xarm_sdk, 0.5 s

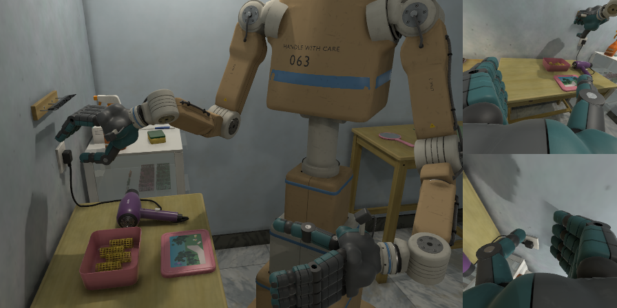R 587 -479 295, 47 -79 -39, 22 -32 92, 56, tips 0 -45 180, 43 37 183, 14 37 183, -14 37 183, -43 37 183. L 577 155 170, 46 -88 -8, -87 -47 16, 156, tips 0 97 180, 43 -94 184, 14 -94 184, -14 -94 184, -43 -94 184. Camera 1136 425 626, -76 -54 -36, -57 82 -1
right.set_servo_cartesian([586.9, -478.9, 294.9, 112.7, 1.4, 31.4])
right.set_gripper_position(306)
right.move_thumb(0.0, -44.9, 180.1)
right.move_index(42.7, 37.2, 183.3)
right.move_middle(14.2, 37.2, 183.3)
right.move_ring(-14.2, 37.2, 183.3)
right.move_little(-42.7, 37.2, 183.3)
left.set_servo_cartesian([577.2, 155.4, 169.9, 115.8, -79.4, 2.0])
left.set_gripper_position(850)
left.move_thumb(0.0, 96.7, 179.9)
left.move_index(42.7, -93.7, 183.5)
left.move_middle(14.2, -93.7, 183.5)
left.move_ring(-14.2, -93.7, 183.5)
left.move_little(-42.7, -93.7, 183.5)

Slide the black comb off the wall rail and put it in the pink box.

right.set_servo_cartesian([528.3, -503.4, 382.8, 93.6, -0.1, 26.2])
right.set_gripper_position(298)
right.move_thumb(0.0, -41.5, 180.1)
right.move_index(42.7, 38.6, 183.0)
right.move_middle(14.2, 38.6, 183.0)
right.move_ring(-14.2, 38.6, 183.0)
right.move_little(-42.7, 38.6, 183.0)
left.set_servo_cartesian([577.5, 155.3, 169.9, 115.7, -79.5, 2.2])
left.move_thumb(0.0, 96.5, 180.0)
left.move_index(42.7, -93.6, 183.6)
left.move_middle(14.2, -93.6, 183.6)
left.move_ring(-14.2, -93.6, 183.6)
left.move_little(-42.7, -93.6, 183.6)
